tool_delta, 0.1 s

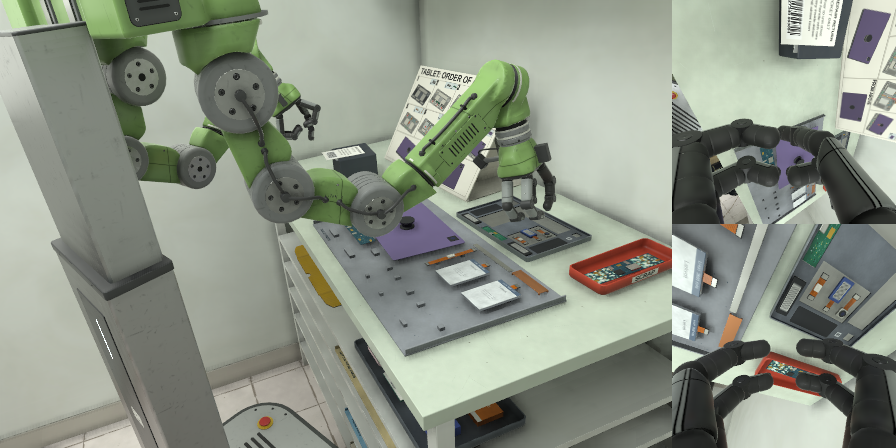R 323 448 834, 23 96 -18, 64 -1 77, 22, tips 18 -19 131, 18 19 131, -18 19 131, -18 -19 131. L -113 361 1244, 49 87 -1, 86 -48 19, 0, tips 0 0 147, 18 -11 108, -18 -11 108, -18 11 109. Base. Camera 540, -6 45 89, 99 12 0

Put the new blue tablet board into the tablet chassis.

R538495487496504485499i500500500m500500500r500500500 L500500500t500500500i500500500m500500500r500500500 B500500500
